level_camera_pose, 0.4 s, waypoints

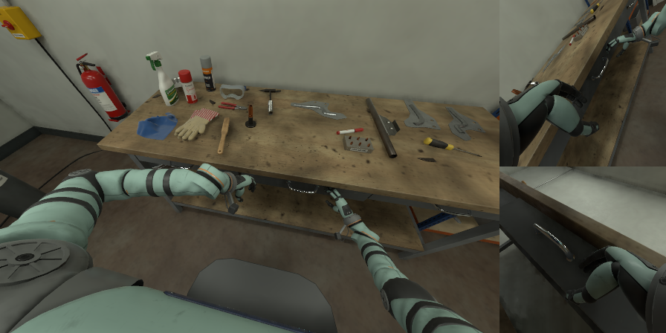R 345 675 370, -30 53 79, -19 -85 49, 46, tips 12 10 104, 18 68 106, 3 70 105. L -16 511 291, 8 100 -2, -67 4 -74, 40, tips 13 -13 104, 18 -66 105, 4 -66 105. Base. Head 12 48. Camera 703, -1 78 63, 100 1 0
R586669342470553579481415549046t500500500i500500500m500500500 L496628323508600498433504426040t500500500i500500500m500500500 B500500500 E500500

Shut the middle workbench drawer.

R587669344470553579481415550048m500503501 E501500
